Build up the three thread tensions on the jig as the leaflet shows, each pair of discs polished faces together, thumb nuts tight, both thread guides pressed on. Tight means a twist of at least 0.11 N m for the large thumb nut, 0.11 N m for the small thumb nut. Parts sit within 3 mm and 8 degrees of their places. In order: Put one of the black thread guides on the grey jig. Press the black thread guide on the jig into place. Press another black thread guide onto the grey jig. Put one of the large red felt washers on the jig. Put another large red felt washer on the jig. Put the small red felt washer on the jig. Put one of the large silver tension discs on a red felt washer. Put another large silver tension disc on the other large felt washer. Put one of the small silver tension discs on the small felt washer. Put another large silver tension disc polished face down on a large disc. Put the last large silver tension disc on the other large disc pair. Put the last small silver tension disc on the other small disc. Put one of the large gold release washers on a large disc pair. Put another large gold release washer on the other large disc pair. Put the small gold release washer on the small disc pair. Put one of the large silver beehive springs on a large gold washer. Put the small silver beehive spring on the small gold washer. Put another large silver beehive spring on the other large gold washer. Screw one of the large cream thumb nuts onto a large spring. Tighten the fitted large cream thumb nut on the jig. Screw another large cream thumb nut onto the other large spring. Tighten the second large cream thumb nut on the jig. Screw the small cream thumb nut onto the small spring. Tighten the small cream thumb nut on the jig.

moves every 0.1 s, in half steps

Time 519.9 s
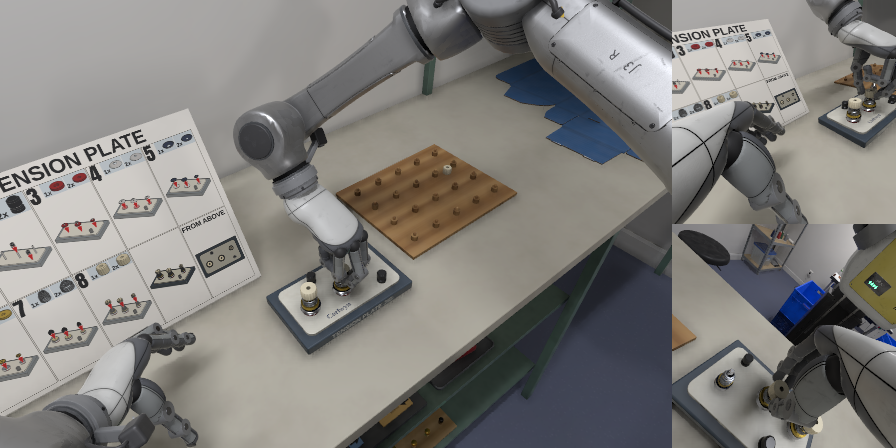C543 R494634366499600499573500432020t515530634i526566636m507566635r489544571e545541381 L445634320538589526531515406104t509510633i525388635m506387635r489387631e405571204

Rm500495500
Rt500504499i500496499m500499499
R502500500500504500500t501509498i499494498m500498498r500500499
R502500500500514500500t501511498i499493498m500497498r500500497
R504500501500528500500t501508498
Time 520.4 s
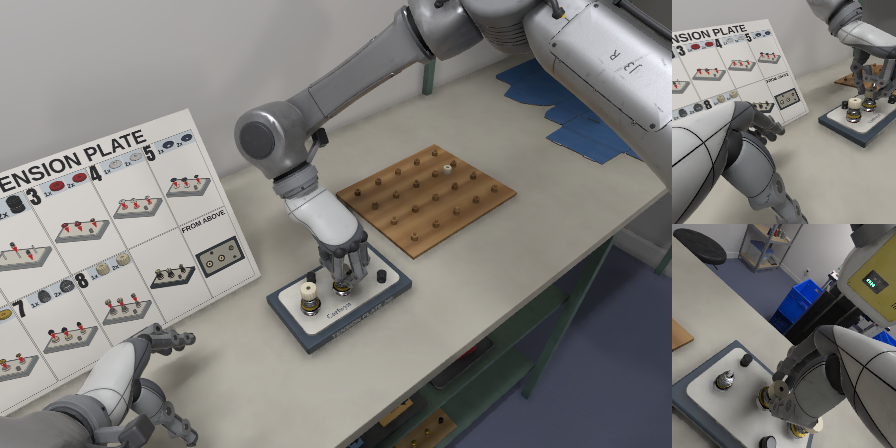C543 R494634366500600499570500428018t515531634i526566636m507565635r489544570e546541382 L445634320538589526531515406104t509510633i525388635m506387635r489387631e405571204

R504500501500542500500t500508498m500496498r500500497e522502511
R504500501500552500500t500509498i499493498r500500497
R504500501500554502500t501510498m500495498r500500497
R504500501500554502500t501511497i499492498r500500497
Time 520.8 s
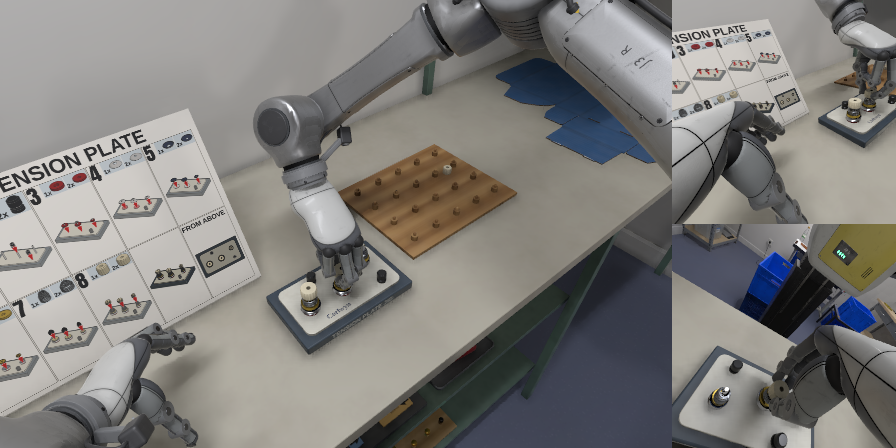C543 R494634366500600499547500412018t515531634i526565636m507565635r489544566e552541385 L445634320538589526531515406104t509510633i525388635m506387635r489387631e405571204

R504500501500556502500t501511497r500501497
R504500499500556500500t501511497r500501497
R504500499500556500500t501511497r500501497
R504500501500556502500t501511498r500501498
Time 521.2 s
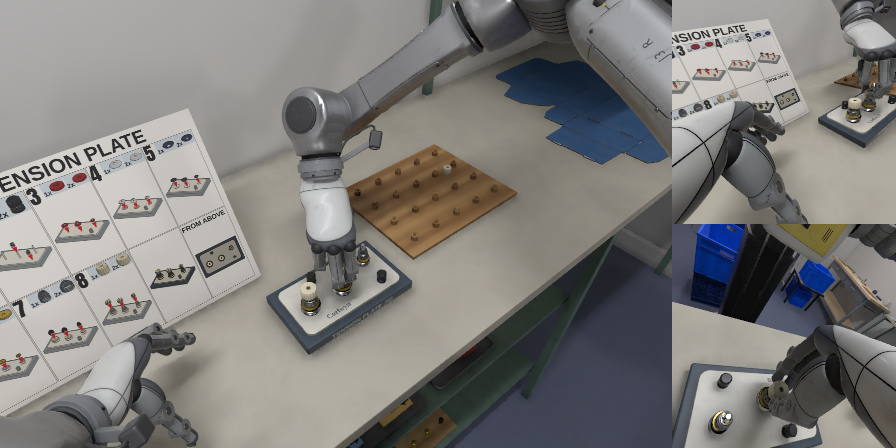C543 R494634366500600500509500400017t515531634i526565636m507564635r489545563e561541388 L445634320538589526531515406104t509510633i525388635m506387635r489387631e405571204

R504500501500556502500t501512498m499496499r500501498
R504500501500556502500t501512498r500502499e544492506
R506500501500554502500t501512497
R506500499500554502500t501511496
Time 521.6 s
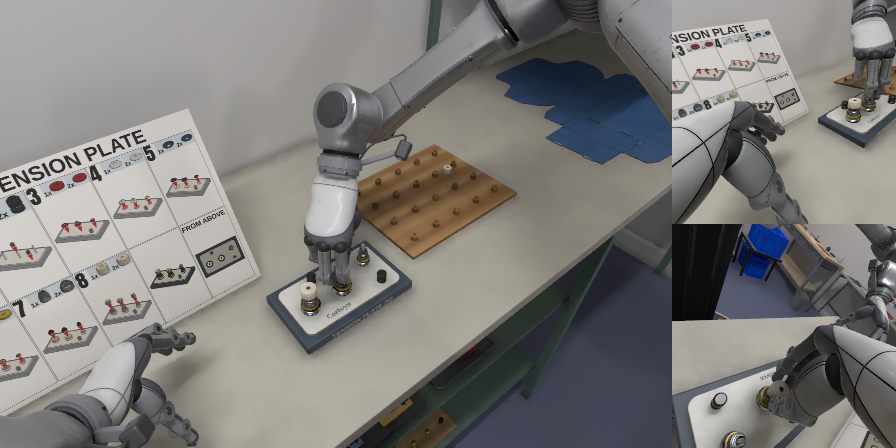C543 R493634366499600501466500406017t515532634i527565636m507565635r489547560e571538389 L445634320538589526531515406104t509510633i525388635m506387635r489387631e405571204

R506500499500556500500t501511497
R506500499500556500500t501511497
R505500497500556502500t501511497
R505500497500556502500t501511497
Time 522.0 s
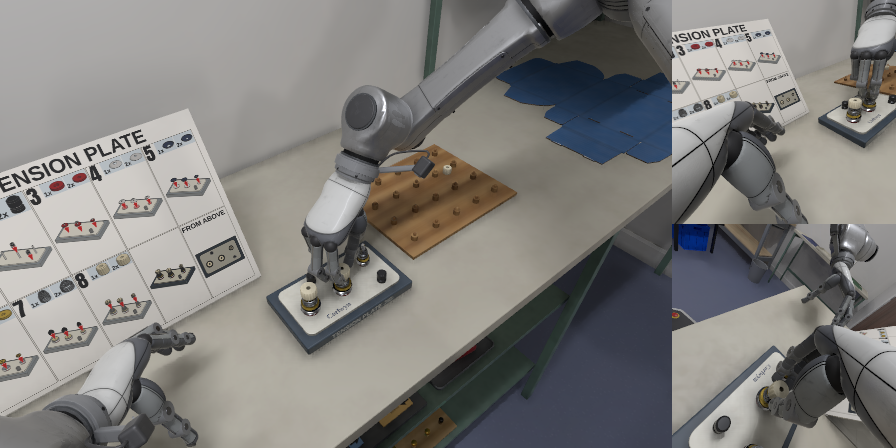C543 R493634367499600501432500427017t515531634i526565636m506565635r489547560e579536389 L445634320538589526531515406104t509510633i525388635m506387635r489387631e405571204

R507500497500556500500t501511497
R507500497500556500500t501511497
R505500497500556502500t501511497i498492497
R505500497500554502500t501511497
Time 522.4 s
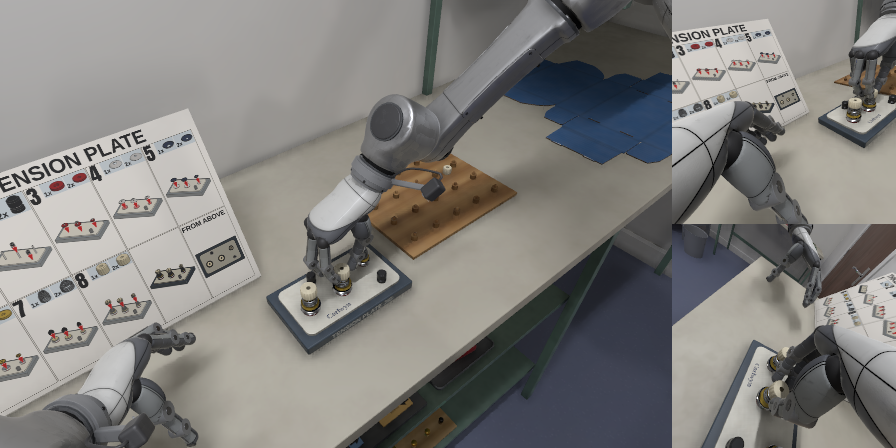C543 R493634367499600501409500459017t515531634i526565636m506565635r489547560e583531387 L445634320538589526531515406104t509510633i525388635m506387635r489387631e405571204

R505500497500554500500t501511497m500496498
R505500495500556500500t501511497
R503498495500556500500t501511497
R503498495500556500500t501511497
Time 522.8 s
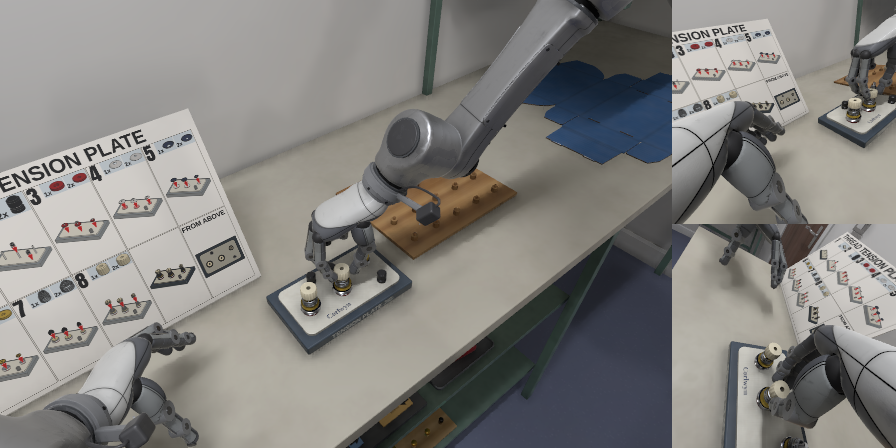C543 R493634367499600500400499497017t515531634i526564635m507566635r489547560e581525384 L445634320538589526531515406104t509510633i525388635m506387635r489387631e405571204

R503498497502556499500t501511497i498493498
R502498499502556499500t500511497m500494497e465484490
R502498499502556500500t500510497m500493497e474502498
R504500499502552500500t500510497i499495498e481512504
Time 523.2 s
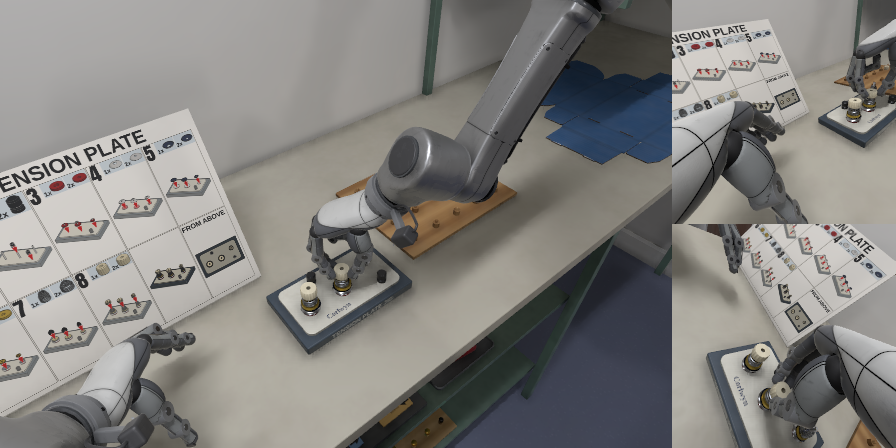C543 R493634367500600501407500536017t516532634i526563635m507567635r489547560e576521382 L445634320538589526531515406104t509510633i525388635m506387635r489387631e405571204

R506500501502540500500t500510498e486516507
R506500501500528498500t500510498e492518508
Rt500510498
Rt500510497m499492497
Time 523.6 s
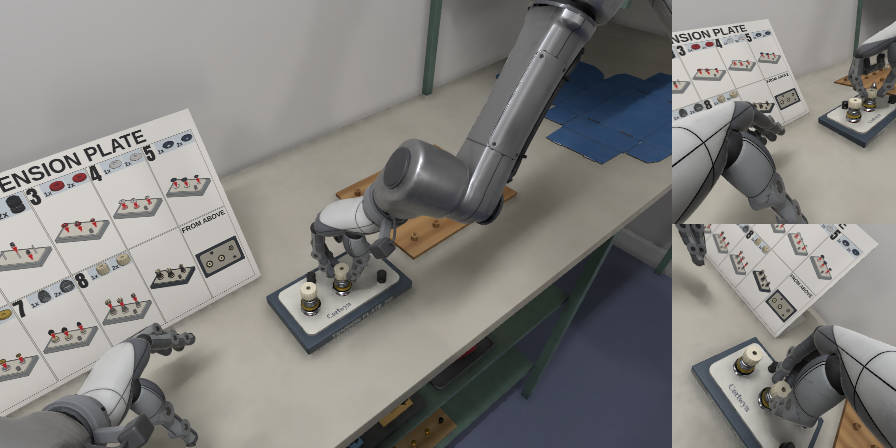C543 R493634367501600501416500555016t516533634i526563635m507567636r489547560e574524384 L445634320538589526531515406104t509510633i525388635m506387635r489387631e405571204

Rt500509497
Rt500509497
Rt500514496i498492497m500490496
Rt501523492i497488495m500486494r500499501
R504498499500502500500t502526491i497486495m499485493
R504498499500508500500t502525491r499500500
R504498499500514500500t502525491m499485493r500500499e495512505
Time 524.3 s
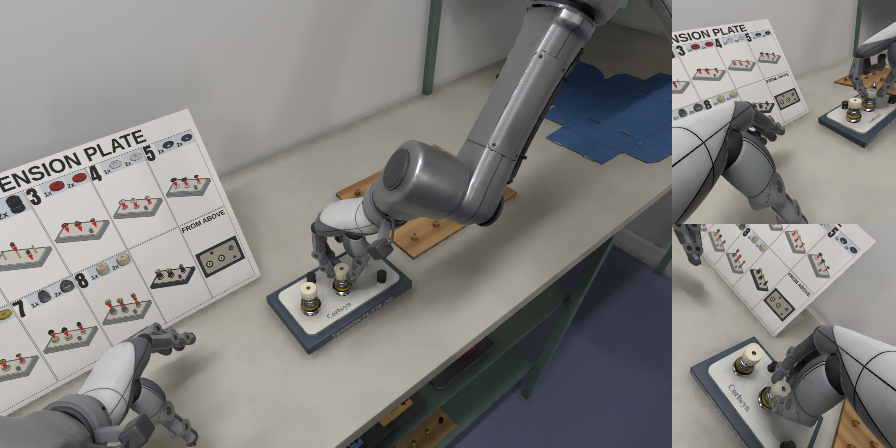C543 R494634367501600501418500557014t516534633i527563635m506566635r489546561e574524383 L445634320538589526531515406104t509510633i525388635m506387635r489387631e405571204

R504498499500520500500t501525491e495522511
R504498499500526500500t501525491e493526511
R502498500502528500500t501525491e489526510
R502498500502528500500t501525491e488528509
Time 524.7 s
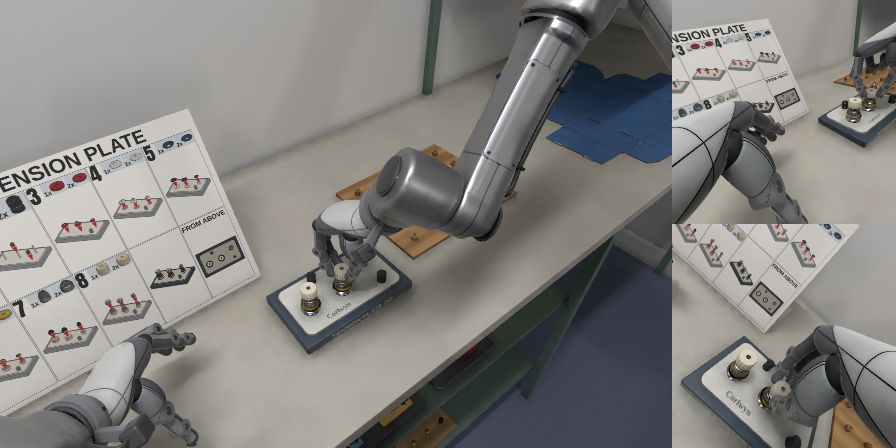C543 R494634367501600501429500571014t516534634i527563635m506566635r489546560e573529386 L445634320538589526531515406104t509510633i525388635m506387635r489387631e405572204

R502498500500528500500t501525491e486524509
R504498501500526500500t501525491m500485494
R504500499500526500500t501525491
R504500499500528500500t501525491
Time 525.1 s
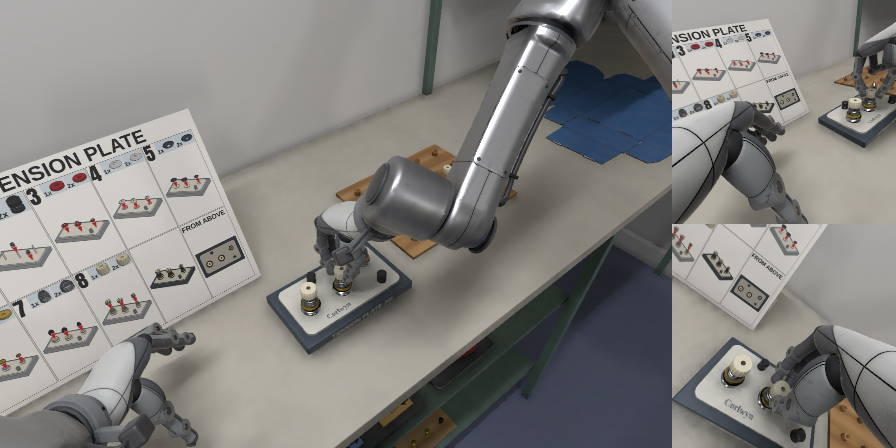C543 R494634367501600501442500581015t516534634i527563635m507566636r489546560e570532386 L445634320538589526531515406104t509510633i525388635m506387635r489387631e405571204

R504500499500528500500t501525490
R504500499500526500500t501525490
R504500499500520500500t501525491
R502500499500514500500t501525491
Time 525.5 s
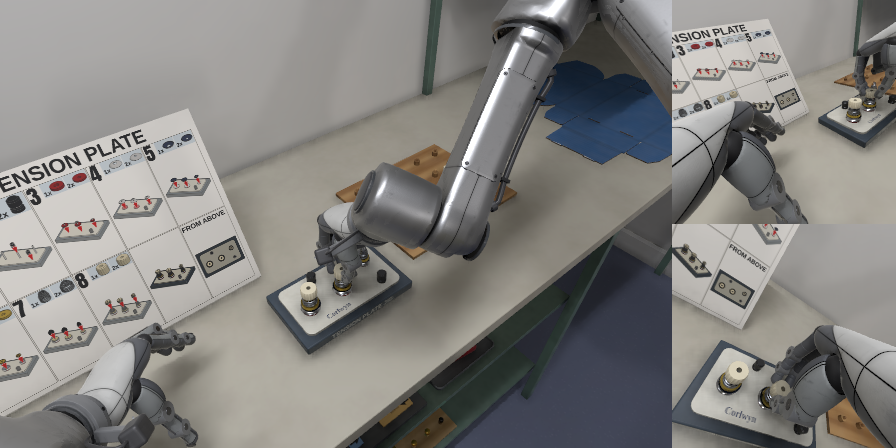C543 R494634367500600500458500591015t516534634i527563635m507567636r489546560e565532385 L445634320538589526531515406104t509510633i525388635m506387635r489387631e405571204

Rt501525491
R504500499500504500500t501525491
Rt501525491i495486494
Rt501525491
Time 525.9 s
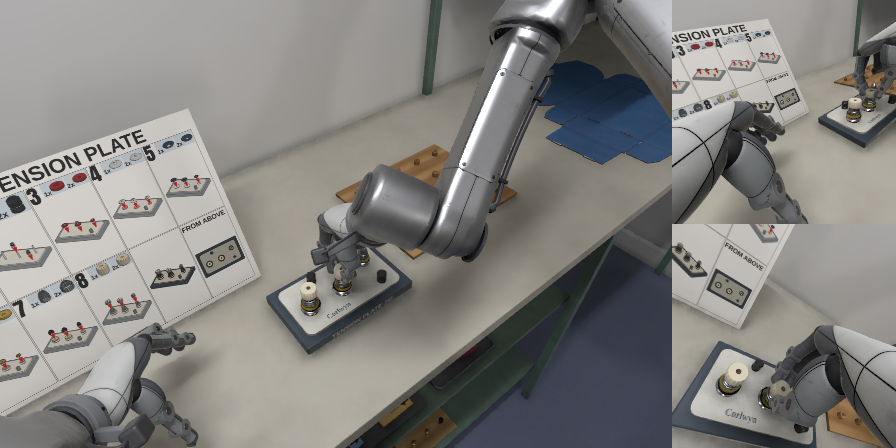C543 R494634367500600501460500591015t516534634i527563635m507567636r489546560e564532385 L445634320538589526531515406104t509510633i525388635m506387635r489387631e405571204

Rt501525491
R504500499t502525491
R504500499500502500500t502525491
R504500499500508500500t501525491e485494494
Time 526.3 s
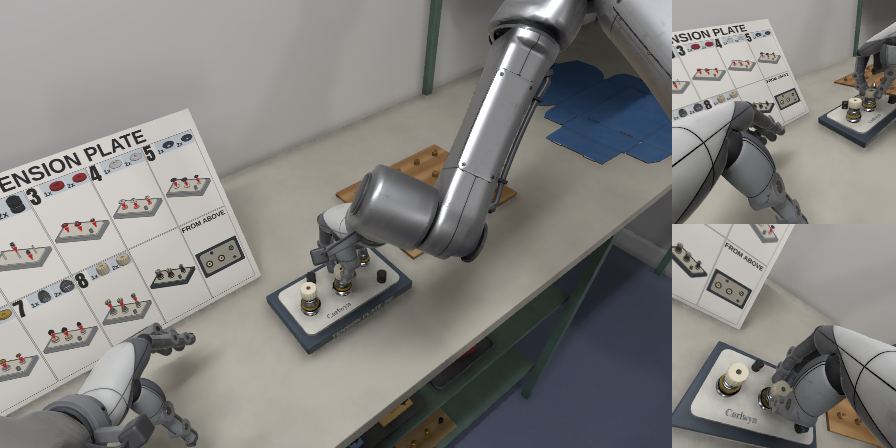C543 R493634367500600501460500592015t516534634i526563635m507567636r489546560e564532385 L445634320538589526531515406104t509510633i525388635m506387635r489387631e405571204

R504500499500514500500t501525491
R504500499500522500500t501525491
R504500499500526500500t501525490
R506500499500528498500t501525490
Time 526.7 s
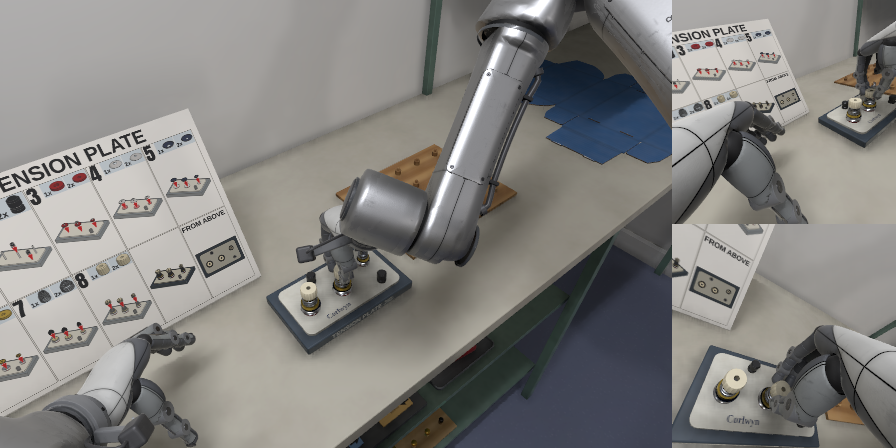C543 R494634367500600501474499597015t516534634i526563635m507567636r489546560e560531384 L445634320538589526531515406104t509510633i525388635m506387635r489387631e405571204

R507500497500528498500t501525491
R505500497500530500500t501525491
R505500497500530500500t501525491
R507498497500528500500t501525491m499484493e472496487
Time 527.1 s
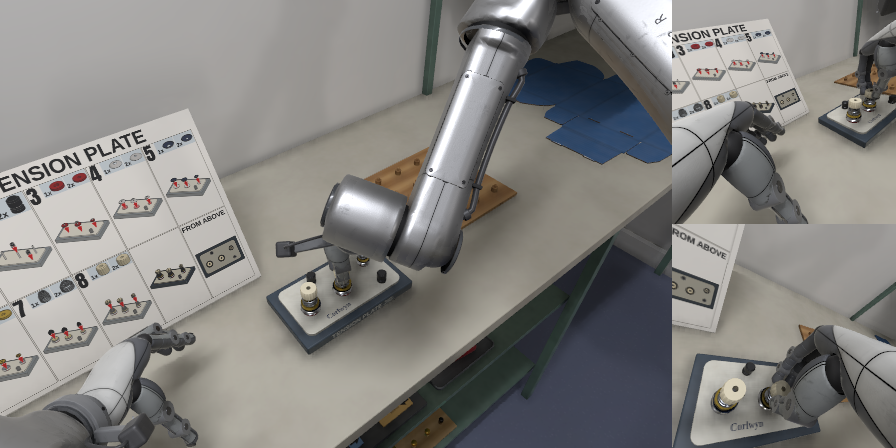C543 R494634367501600501493499600015t516534634i526564635m507567636r489546560e555531382 L445634320538589526531515406104t509510633i525388635m506387635r489387631e405571204

R507498497498528500500t501525491
R507498497498528500500t501525491
R507498497500528500500t501525491
R507498497500522500500t501525491
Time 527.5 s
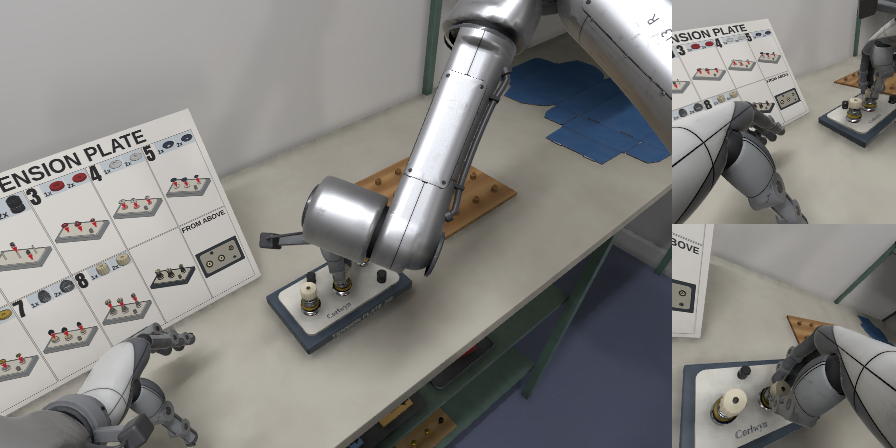C543 R494634367501600500511500599015t516534634i526563635m508567636r489546560e551530380 L445634320538589526531515406104t509510633i525388635m506387635r489387631e405571204

R507498497500516500500t501525491
Rt501525490
Rt501525490m498484492
Rt501525491
Rt501525491
Rt501516495i498491497m500489496
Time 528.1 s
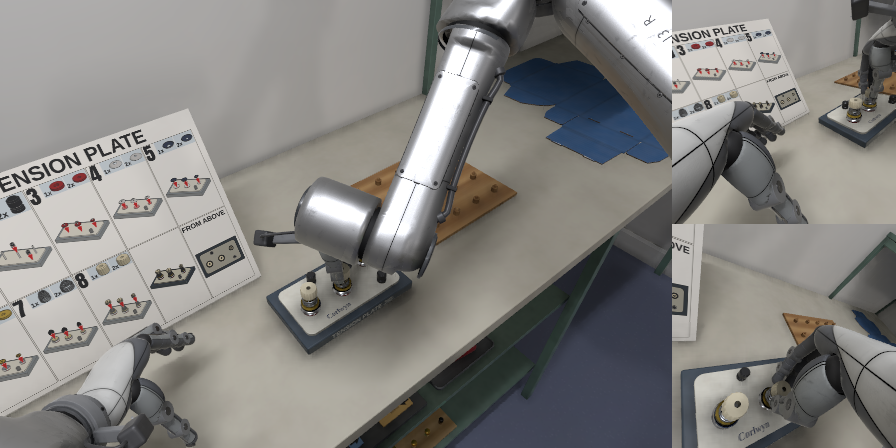C543 R493634367500600500515499599015t516534634i526563635m506567636r489546560e549530379 L445634320538589526531515406104t509510633i525388635m506387635r489387631e405571204

Rt500504499i500498499m500497499
Rt500499500i500501500m501500500
Rm500501500
Rt500499500i499501500
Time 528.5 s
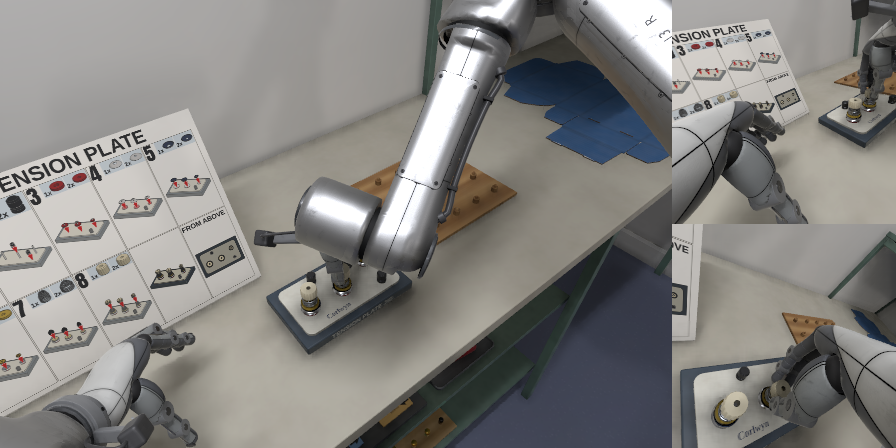C543 R494634367501600500516499599019t516532634i527566636m507570637r489546560e549530379 L445634320538589526531515406104t509510633i525388635m506387635r489387631e405571204

Rt500499500m500500499
Rt499496499i499502499m500503499
Rt499493500i499508499m500507500r500498504
Rt499493500i499510499m500507500r500497507
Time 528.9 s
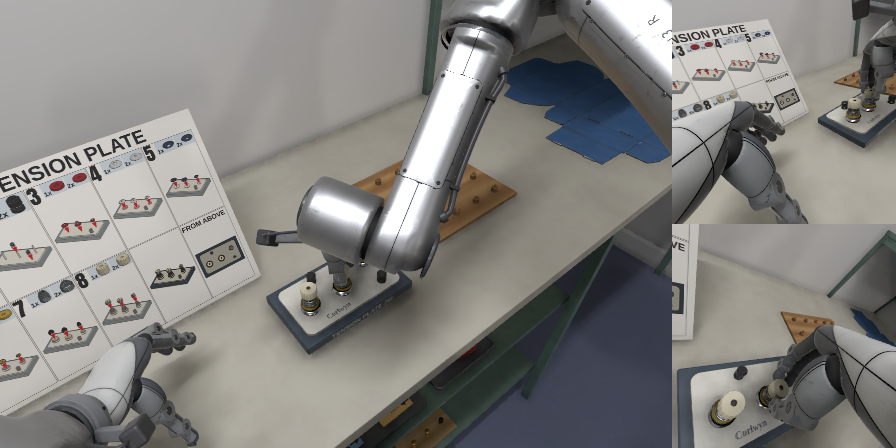C543 R494634367501600500516500599026t515529633i526570635m507572636r489546561e550530379 L445634320538589526531515406104t509510633i525388635m506387635r489387631e405571204

Rt499496501i499509500r500498508
Rt500499500i499503500r500499506
Ri500499500r500500504
Rt500501500r500500503
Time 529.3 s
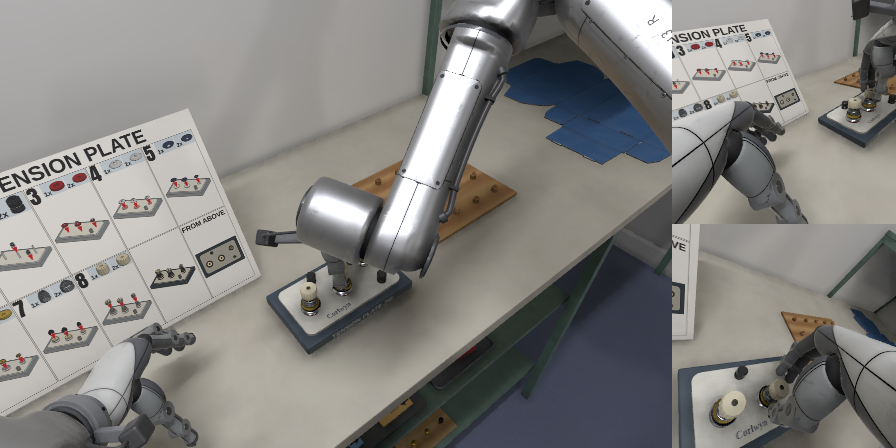C543 R494634367501600500516500599036t514525634i525578635m507577636r489543569e549530379 L445634320538589526531515406104t509510633i525388635m506387635r489387631e405571204

hold
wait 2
R502498500500498500500
R502498500500480500500
R502498500500460500500
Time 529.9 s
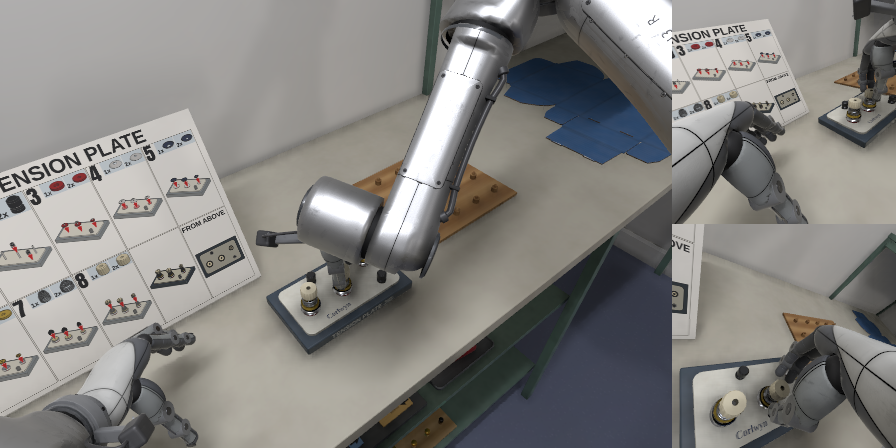C543 R494634367501600500511500599035t514525634i526576635m507577636r489543571e550530380 L445634320538589526531515406104t509510633i525388635m506387635r489387631e405571204

R504500501500436500500e551502520
R504500501500418500500
R504498501500410502500e587510531
R504498501500408502500
